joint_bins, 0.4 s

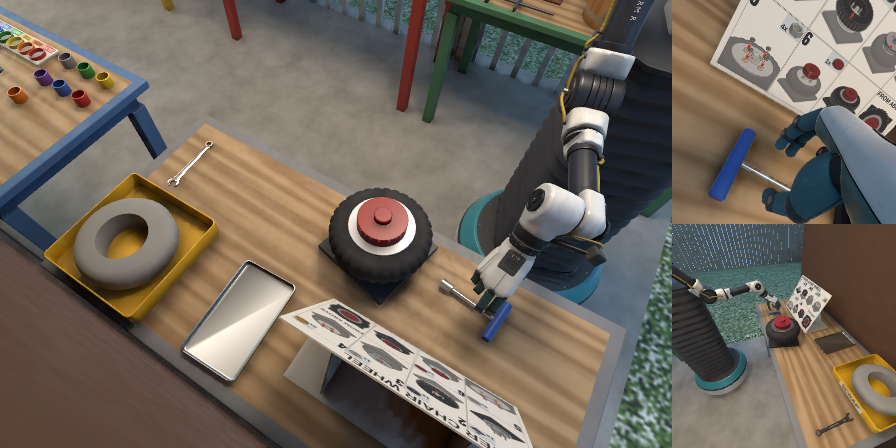R joints 27 3 65 -14 -59 29, 593 -304 78, 0 0 -100, 90 -44 0, 44, tips 15 18 124, 23 77 126, 6 77 126, -10 40 66, -22 39 60. Torso joints 462. Base. Camera 974 -519 887, -49 -15 -86, -28 96 -1

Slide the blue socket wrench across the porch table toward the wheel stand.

92 122 228 127 66 114 255 128 115 127 128 142 127 128 142 128 128 128 128 128 128 128 128 128 128 128
